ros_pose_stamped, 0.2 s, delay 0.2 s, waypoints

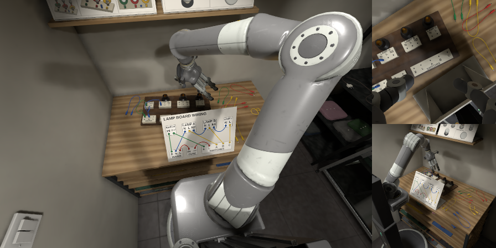R 610 17 341, 24 -18 -95, -58 -81 0, 69, tips 0 -48 173, 30 125 157, 0 44 174, -30 125 157. Base. Head -9 55. Camera 11 145 876, 57 -9 -82, -16 -99 0
pose: {position: {x: 0.6103, y: 0.0169, z: 0.3407}, orientation: {x: 0.941, y: -0.303, z: 0.143, w: 0.049}}
gripper: {position: 0.0685}
thumb: {thumb_x: 0.0000, thumb_y: -0.0476, thumb_z: 0.1729}
index: {index_x: 0.0303, index_y: 0.1246, index_z: 0.1569}
middle: {middle_x: 0.0000, middle_y: 0.0442, middle_z: 0.1740}
ring: {ring_x: -0.0303, ring_y: 0.1246, ring_z: 0.1569}
base: {forward: 0.0000, left: 0.0000, turn_left: 0.000}
head: {pan: -0.163, tilt: 0.961}

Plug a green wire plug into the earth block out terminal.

pose: {position: {x: 0.6817, y: -0.0338, z: 0.2964}, orientation: {x: 0.938, y: -0.309, z: 0.148, w: 0.049}}
gripper: {position: 0.0367}
thumb: {thumb_x: 0.0000, thumb_y: -0.0332, thumb_z: 0.1576}
index: {index_x: 0.0303, index_y: 0.1243, index_z: 0.1576}
middle: {middle_x: 0.0000, middle_y: 0.0259, middle_z: 0.1601}
ring: {ring_x: -0.0303, ring_y: 0.1249, ring_z: 0.1567}
base: {forward: 0.0000, left: 0.0000, turn_left: 0.001}
head: {pan: -0.157, tilt: 0.961}
